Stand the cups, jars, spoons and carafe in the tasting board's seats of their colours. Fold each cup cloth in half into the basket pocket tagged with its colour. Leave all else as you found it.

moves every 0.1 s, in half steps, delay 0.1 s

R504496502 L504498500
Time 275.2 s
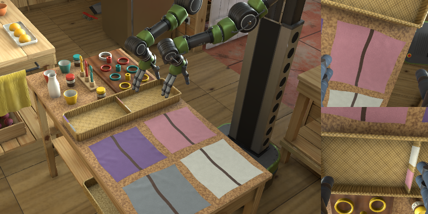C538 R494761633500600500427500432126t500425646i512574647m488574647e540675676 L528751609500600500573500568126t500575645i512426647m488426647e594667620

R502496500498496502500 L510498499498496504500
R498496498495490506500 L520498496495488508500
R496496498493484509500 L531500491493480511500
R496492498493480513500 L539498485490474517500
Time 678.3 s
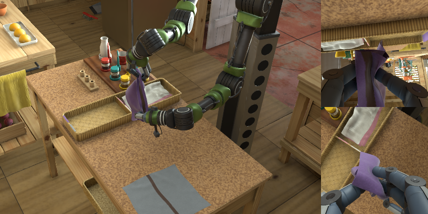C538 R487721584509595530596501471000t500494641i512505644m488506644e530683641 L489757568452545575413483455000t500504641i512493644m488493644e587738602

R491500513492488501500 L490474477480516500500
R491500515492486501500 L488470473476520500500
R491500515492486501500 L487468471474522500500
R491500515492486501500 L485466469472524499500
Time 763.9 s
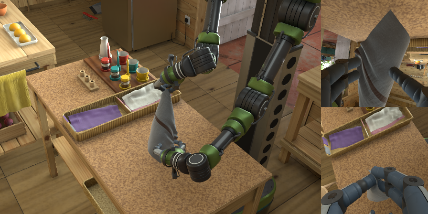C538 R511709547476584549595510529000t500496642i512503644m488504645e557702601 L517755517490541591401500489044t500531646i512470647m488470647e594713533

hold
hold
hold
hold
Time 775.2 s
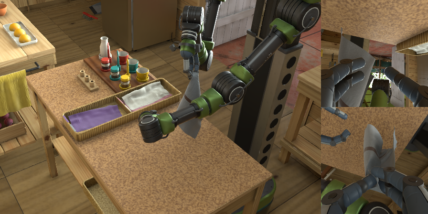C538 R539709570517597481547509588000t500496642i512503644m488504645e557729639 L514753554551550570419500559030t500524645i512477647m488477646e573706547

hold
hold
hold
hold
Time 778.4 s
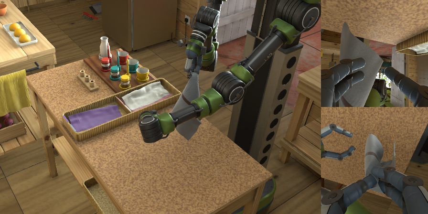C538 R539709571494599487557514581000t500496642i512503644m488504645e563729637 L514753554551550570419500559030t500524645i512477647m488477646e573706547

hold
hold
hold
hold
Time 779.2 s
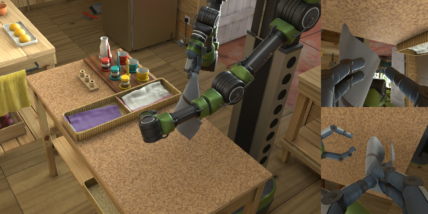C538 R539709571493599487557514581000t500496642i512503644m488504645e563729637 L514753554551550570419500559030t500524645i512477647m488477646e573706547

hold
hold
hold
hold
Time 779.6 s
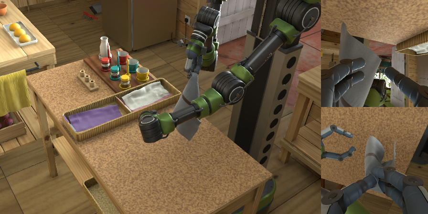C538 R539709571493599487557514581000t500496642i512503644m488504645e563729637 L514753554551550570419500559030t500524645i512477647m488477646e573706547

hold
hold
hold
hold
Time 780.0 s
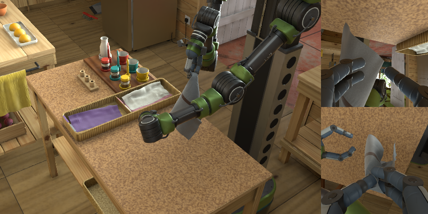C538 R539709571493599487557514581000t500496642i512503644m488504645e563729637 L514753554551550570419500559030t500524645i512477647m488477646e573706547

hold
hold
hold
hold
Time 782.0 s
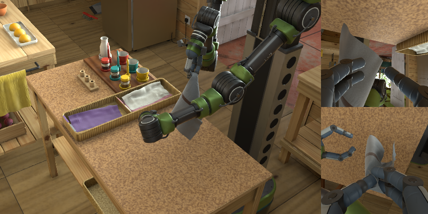C538 R539709571493599487557514581000t500496642i512503644m488504645e563729637 L514753554551550570419500559030t500524645i512477647m488477646e573706547

hold
hold
hold
hold
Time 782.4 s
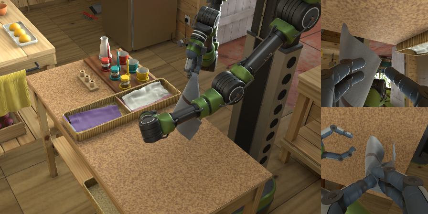C538 R539709571493599487557514581000t500496642i512503644m488504645e563729637 L514753554551550570419500559030t500524645i512477647m488477646e573706547

hold
hold
hold
hold
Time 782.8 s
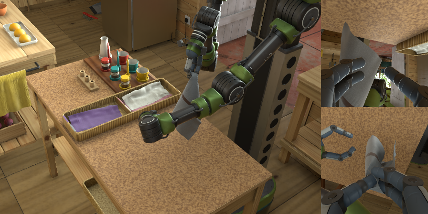C538 R539709571493599487557514581000t500496642i512503644m488504645e563729637 L514753554551550570419500559030t500524645i512477647m488477646e573706547

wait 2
R500504504 L495498516502502502500
R500510504498498498500 L487498529t500501500i500499500m500499500
R499514506 L478498544504504504500
R499516508498496496500 L473496552504506504500i500498500m500498500
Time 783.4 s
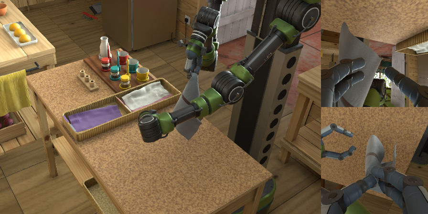C538 R538709571493599487557514581000t500496642i512503644m488504645e563730638 L513753556551550570420499560031t500525645i512477647m488477646e573705548

R497520510 L471496558503506506500
R497520510496496496500 L471496560503506506500m500499500
R497522508 L475498556504506504500
R497520510496496496500 L479496554504506504500
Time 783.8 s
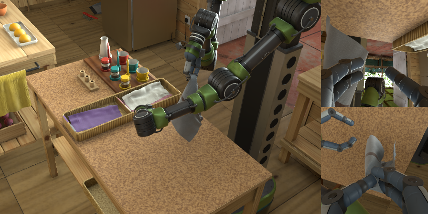C538 R538713572496599486556514582000t500496642i512503644m488504645e563731641 L509753564552550569422496562033t500525645i512475647m488475646e569704551

R497518508 L489496553504508504500
R499514508498498498500 L499496554504508504500
R502508504 L513496557502508504500
R502504502 L525496560502506502500
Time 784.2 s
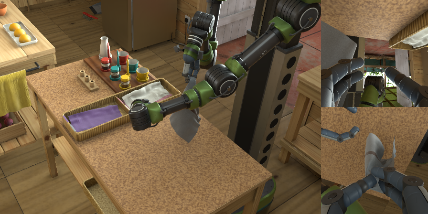C538 R537716573498599485554514583000t500496642i512503644m488504645e563732646 L506752573554550568425493565033t500525645i512475647m488475646e567703555

L533498557502506502500
L536498549
L535498535
L532496521
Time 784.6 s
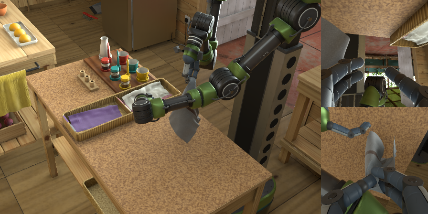C538 R537716573498599484554514583000t500496642i512503644m488504645e563733646 L510752581556550566427491568033t500525645i512475647m488475646e573711560

L531496509
L532496501
L533498495
L533496491
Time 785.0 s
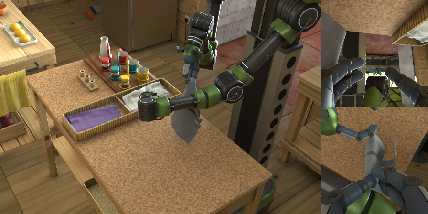C538 R537716573498599484554514583000t500496642i512503644m488504645e563733646 L515752583556550566427491568033t500525645i512475647m488475646e578716562

L529496491
L523496492
hold
L508498499
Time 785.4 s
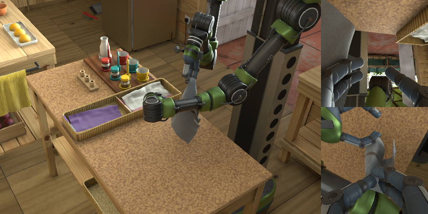C538 R537716573498599484554514583000t500496642i512503644m488504645e563733646 L519751582556550566427491568033t500525645i512475647m488475646e582719563

hold
hold
hold
hold
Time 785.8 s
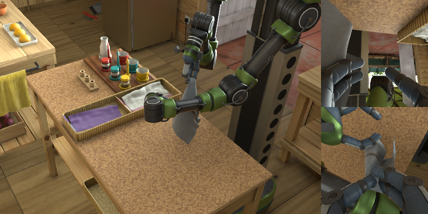C538 R537716573498599484554514583000t500496642i512503644m488504645e563733646 L520751582556550566427491568033t500525645i512475647m488475646e583719563

hold
L502500500
hold
hold
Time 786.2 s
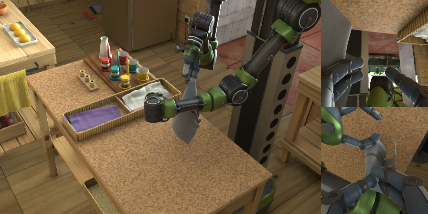C538 R537716573498599484554514583000t500496642i512503644m488504645e563733646 L520751582556550566427491568033t500525645i512475647m488475646e583719563

hold
hold
hold
hold
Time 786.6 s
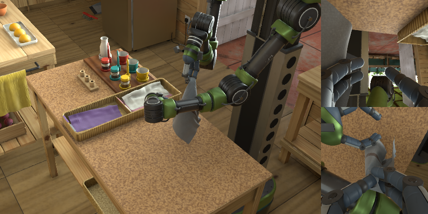C538 R537716573498599484554514583000t500496642i512503644m488504645e563733646 L520752581556550566427491568033t500525645i512475647m488475646e583719563

hold
hold
hold
hold
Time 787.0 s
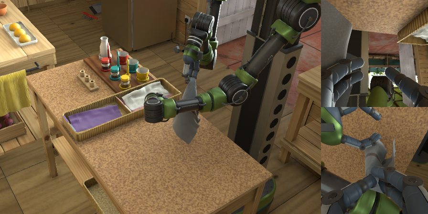C538 R537716573498599484554514583000t500496642i512503644m488504645e563733646 L520752581556550566427491568033t500525645i512475647m488475646e583719563

hold
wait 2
L483498492
L461498484
L440498477500498500500
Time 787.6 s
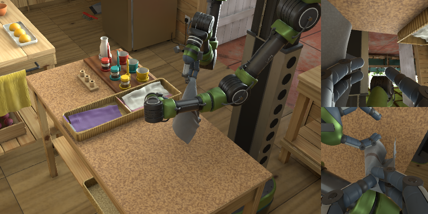C538 R537716573498599484554514583000t500496642i512503644m488504645e563733646 L520752581556550566427491568033t500525645i512475647m488475646e582719562

L432500472498496500500
R498498502502502502500 L437498462498492500500
R496498500502506504500 L448496451496488502500
R494496497505512509500 L461494438494482501500
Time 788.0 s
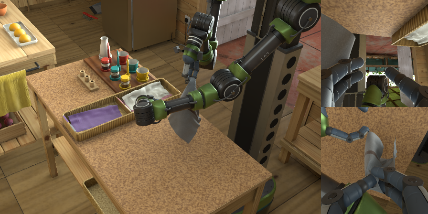C538 R537716573498599484555514583000t500496642i512503644m488504645e563733646 L510752577555549567426491567033t500525645i512475647m488475646e572709558

R492494495507518511500 L472494429490478503500
R489492493509520513500 L483492426490474501500
R485492491511522515500 L492494427490474501500
R483492490513524513500 L500494432492474499500
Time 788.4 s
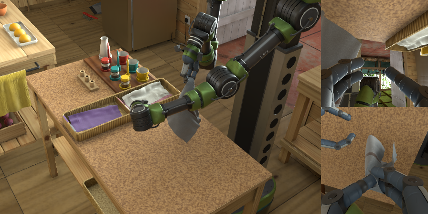C538 R535716573492599488560514578000t500496642i512503644m488504645e564732644 L503751567547552571419493559033t500525645i512475647m488475646e568703552

R479494492517526514500 L508498432494474499500
R477494492519528514500 L516500433496474498500
R477494490521528514500 L522500432498472498500
R475492486525530514500 L526500430498472496500
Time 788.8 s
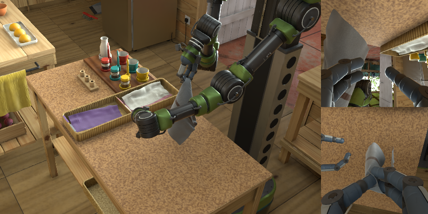C538 R532715571484599498570513571000t500496642i512503644m488504645e564730637 L503751555537555575412496546033t500525645i512475647m488475646e573706547

R473492484525530516500 L530502430500474496500
R474492482527532516500 L532502433501476494500
R472494481526532518500 L530504438501478494500
R473494484526530518500 L527502446500480496500
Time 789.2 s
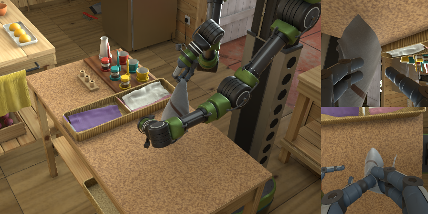C538 R527714569477596515580510560000t500496642i512503644m488504645e564726629 L507751544526554580406498533033t500525645i512475647m488475646e579709543

R473496484524528520500 L522500456500484496500
R475496486522526520500 L514498473
R477496486520524520500
R479496488516520518500 L504498498500498500500
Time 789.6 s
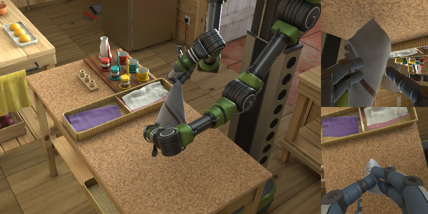C538 R523713566472590533588510547000t500496642i512503644m488504645e563721621 L510752536520553582403500523033t500525645i512475647m488475646e583710540

R483496490513516515500
R488496495
R494496499504506504500
R498498502
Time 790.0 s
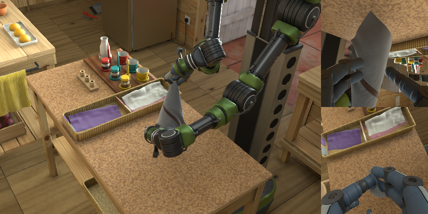C538 R519713564468585543591514540000t500496642i512503644m488504645e563718617 L511752535519553583403500523033t500525645i512475647m488475646e584710540

hold
hold
hold
hold
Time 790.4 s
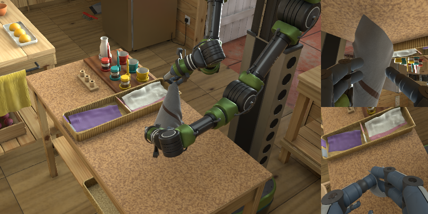C538 R519713564468584544591514539000t500496642i512503644m488504645e563718617 L511752535519553583403500523033t500525645i512475647m488475646e584710540

hold
L500498504
hold
hold
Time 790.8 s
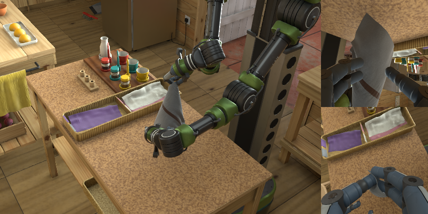C538 R519713564468584544591514539000t500496642i512503644m488504645e563718617 L511752535519553583403500523033t500525645i512475647m488475646e584710540

hold
hold
hold
hold
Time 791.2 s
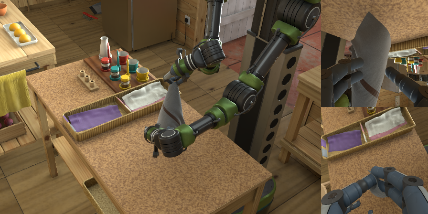C538 R519713564468584544591514539000t500496642i512503644m488504645e563718617 L511752535519553583403500523033t500525645i512475647m488475646e583710540

hold
hold
hold
hold
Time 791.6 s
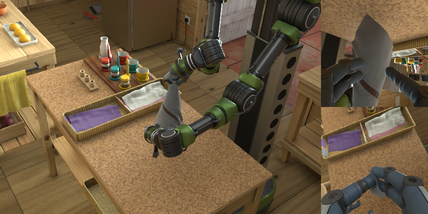C538 R519713564468584544591514539000t500496642i512503644m488504645e563718617 L511752535519553583403500523033t500525645i512475647m488475646e583710540

hold
hold
hold
hold
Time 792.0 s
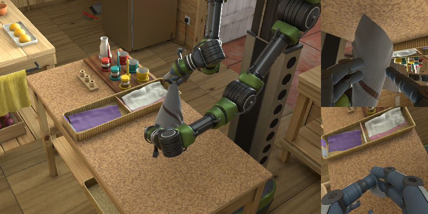C538 R519713564468584544591514539000t500496642i512503644m488504645e563718617 L511752535519553583403500523033t500525645i512475647m488475646e583710540

hold
hold
hold
hold
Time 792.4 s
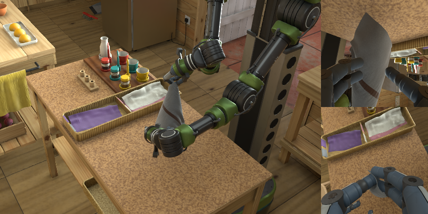C538 R519713564468584544591514539000t500496642i512503644m488504645e563718617 L511752535519553583403500523033t500525645i512475647m488475646e583710540

hold
hold
hold
hold
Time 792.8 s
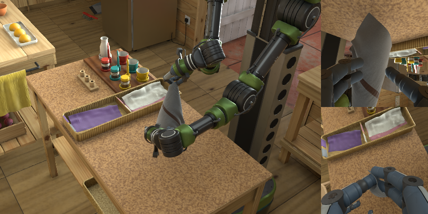C538 R519713564468584544591514539000t500496642i512503644m488504645e563718617 L511752535519553583403500523033t500525645i512475647m488475646e583710540

R501500506498498498500 L495498510500504502500
R503500508494494495500 L488500517500508502500
R505500509493490491500 L482502524498512502500
R507500509489486489500 L477506528498514502500
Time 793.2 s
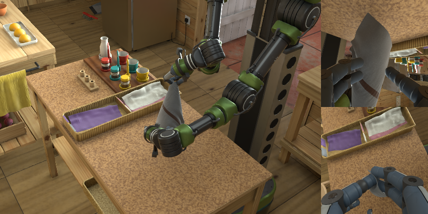C538 R519713564469585543591514539000t500496642i512503644m488504645e563718617 L510752536520553582403499524033t500525645i512475647m488475646e583710540

R507500509487484489500 L475506530498516504500
R509502511487484489500 L473508532498518504500
R511502513485482487500 L473506534497518506500
R511502513485482487500 L475504536497516506500
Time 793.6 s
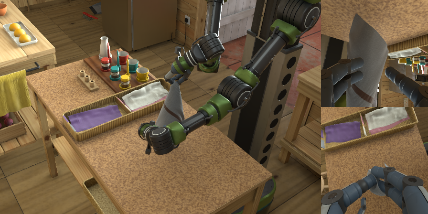C538 R520713565471589535588511546000t500496642i512503644m488504645e563720620 L506753540526554580405498532033t500525645i512475647m488475646e577705540

R509502513485480487500 L476502540495516506500
R509504513485480489500 L480500542495516508500
R509504513485480489500 L482500547493518507500
R509502513485482491500 L485502551495518508500
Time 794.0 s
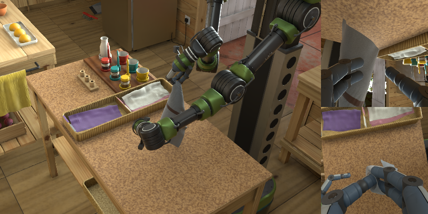C538 R522714566474593524584509554000t500496642i512503644m488504645e562723624 L502754546532556576409496541033t500525645i512475647m488475646e571700541

R509502511485482491500 L487502555495516506500
R509502511487484493500 L489500553495516506500
R507502509489486493500 L492500547495514506500
R505500509490488495500 L494500540496512504500
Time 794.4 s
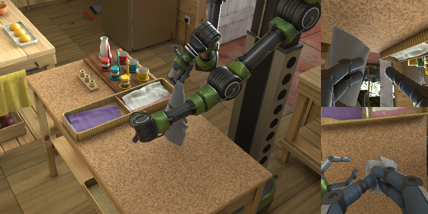C538 R523715568477596514578510561000t500496642i512503644m488504645e562726629 L500755553537560571413494550033t500525645i512475647m488475646e568699545

L497500528498508502500
R504498504496496498500 L501500516
hold
Rt500513493
